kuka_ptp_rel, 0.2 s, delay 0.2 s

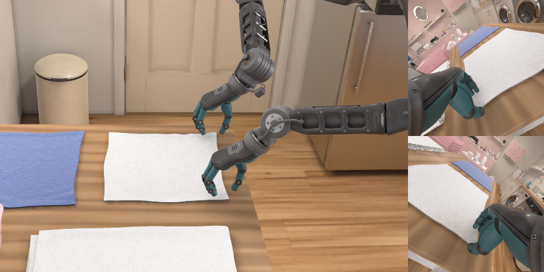R joints -36 18 -45 113 -53 -77 96, 181 -124 30, 1 -1 -100, 80 -60 2, 38, tips 15 20 124, 21 73 126, 4 73 125, -12 74 122. L joints 6 41 -62 108 2 -41 37, 337 84 31, 2 -1 -100, -81 59 -2, 38, tips 15 -21 125, 21 -73 125, 4 -73 125, -12 -74 122. Torso joints 534. Base. Camera 1266 932 968, -60 -60 -54, -74 67 7

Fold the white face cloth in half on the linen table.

R: PTP_REL {A1 0.06, A2 -0.09, A3 0.04, A4 -0.46, A5 -0.05, A6 0.26, A7 0.25}
R: GRIP(37.5)
L: PTP_REL {A1 -0.09, A2 -0.18, A3 0.01, A4 -0.59, A5 -0.14, A6 0.46, A7 0.00}
L: GRIP(38.0)
